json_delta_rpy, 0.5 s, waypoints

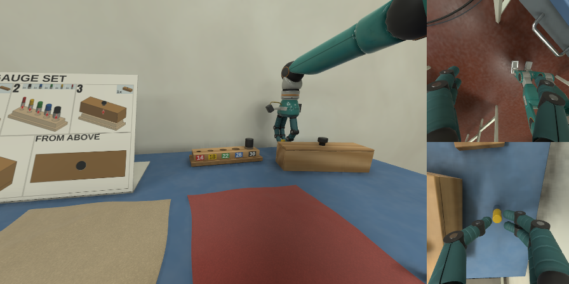R 402 -687 915, 1 0 -100, 82 -57 1, 20, tips 0 -19 145, 12 17 146, -12 18 146. L 301 364 917, 0 0 -100, 0 -100 0, 126, tips 0 75 145, 12 -74 147, -12 -74 147. Base. Head -46 14. Camera 172 -67 1062, 67 -70 -25, -72 -70 0

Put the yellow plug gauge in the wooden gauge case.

{"right": {"position": {"x": -0.2, "y": -0.1, "z": -0.2}, "grip": 0.08, "thumb": {"thumb_x": 0.0, "thumb_y": 2.3, "thumb_z": 0.1}, "index": {"index_x": 0.0, "index_y": -3.8, "index_z": -0.8}, "middle": {"middle_x": 0.0, "middle_y": -7.4, "middle_z": 0.0}}, "base": {"forward": -0.2, "left": -0.1, "turn_left": 0.0}}
